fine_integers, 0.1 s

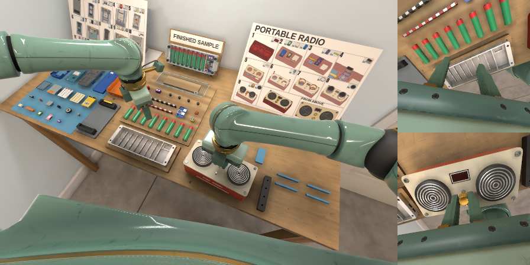R 341 -14 101, -1 0 -100, -32 -95 0, 17. L 468 256 140, 1 0 -100, -79 -62 -1, 50. Base. Camera 109 12 638, 52 9 -85, 17 -98 0
34080,-1445,10120,-30985,5069,172,1668,46797,25587,13970,-28193,13678,-104,5050,0,0,0

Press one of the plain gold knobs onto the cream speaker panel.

34150,-1419,8633,-31026,5236,-7,38,46795,25576,13968,-28192,13677,-101,5050,4,-5,0
